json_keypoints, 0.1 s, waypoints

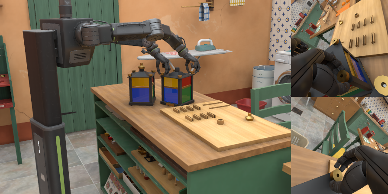R 704 -271 194, -1 -1 -100, 72 -70 0, 26, tips 12 20 104, 20 59 105, 5 59 105, -8 33 52, -18 33 47. L 562 -163 194, 0 2 -100, -34 94 2, 24, tips 14 -22 104, 20 -59 105, 5 -58 104, -8 -34 52, -18 -33 47. Base. Camera -747 -1565 572, 62 74 -26, 76 -65 -3
{"right": {"points": [704.8, -269.9, 314.1, 687.5, -254.6, 194.1, 720.5, -286.9, 194.1], "thumb": [12.2, 20.0, 103.9], "index": [20.2, 58.7, 104.8], "middle": [5.3, 58.9, 104.7], "ring": [-8.2, 33.4, 52.3], "little": [-18.1, 33.2, 46.9]}, "left": {"points": [562.0, -165.9, 313.5, 554.3, -142.5, 194.0, 569.2, -183.8, 193.1], "thumb": [13.6, -21.8, 104.1], "index": [20.1, -58.7, 104.7], "middle": [5.2, -57.9, 104.3], "ring": [-8.4, -33.7, 51.9], "little": [-18.0, -33.5, 47.0]}, "base": [0.0, 0.0, 0.000]}

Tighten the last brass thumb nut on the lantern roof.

{"right": {"points": [702.2, -269.9, 314.3, 678.5, -269.7, 194.4, 724.6, -269.9, 194.2], "thumb": [12.2, 20.1, 104.9], "index": [20.2, 58.0, 104.9], "middle": [5.3, 58.7, 104.7], "ring": [-8.2, 33.4, 53.8], "little": [-18.0, 33.2, 48.5]}, "left": {"points": [558.4, -164.8, 314.1, 537.0, -154.7, 194.1, 579.5, -175.8, 194.1], "thumb": [13.1, -20.3, 104.1], "index": [20.1, -59.2, 105.7], "middle": [5.2, -59.4, 104.3], "ring": [-8.4, -33.7, 53.9], "little": [-18.0, -32.5, 49.6]}, "base": [0.0, -0.1, 0.000]}
